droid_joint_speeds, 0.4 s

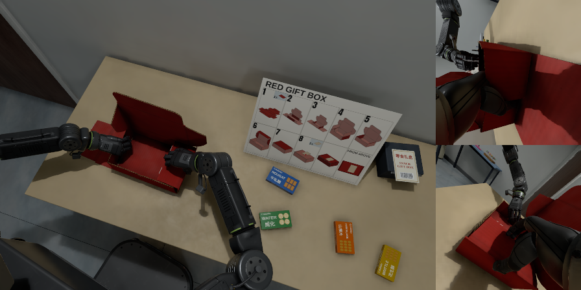R joints 65 33 -72 87 110 -60 -57, 501 -17 83, -3 23 -97, -11 97 23, 58, tips 13 4 104, 18 72 106, 4 76 105, -10 70 102, -23 72 92. L joints 49 69 -74 111 86 -26 -74, 497 214 22, 61 -2 -79, 3 100 0, 0, tips 12 -34 103, 16 -44 105, 3 -43 104, -10 -41 102, -23 -40 92. Torso joints 659. Base. Camera 287 -288 1027, 34 19 -92, 48 -88 0

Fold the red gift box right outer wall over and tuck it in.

[0.00, 0.00, 0.00, 0.01, -0.01, 0.01, 0.01, 0.48, 0.001, 0.005, 0.000, -0.002, -0.002, -0.001, 0.000, -0.003, -0.001, 0.000, 0.000, 0.000, 0.000, 0.000, 0.000, 0.00, 0.00, 0.00, 0.01, -0.01, 0.00, 0.01, 1.00, 0.000, 0.000, 0.000, 0.000, 0.000, 0.000, 0.000, 0.000, 0.000, 0.000, 0.000, 0.000, 0.000, 0.000, 0.000, 0.000, 0.000, 0.000, 0.000]
